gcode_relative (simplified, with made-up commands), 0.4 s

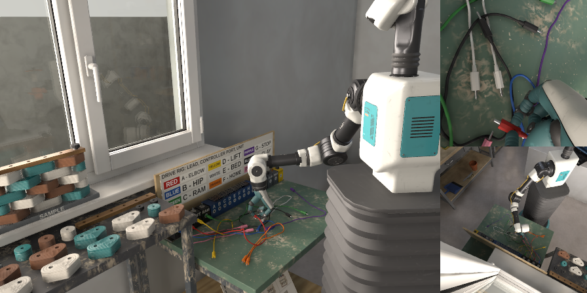R 357 -384 43, 50 13 -85, -85 -10 -52, 0, tips 18 35 106, 19 56 108, 6 45 63, -10 42 56, -22 42 51. Base. Camera 469 944 783, 1 -95 -30, -100 0 -4

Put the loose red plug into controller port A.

G91 G1 X63.6 Y2.8 Z13.7 A-8.1 B-10.6 C20.8 S0.4
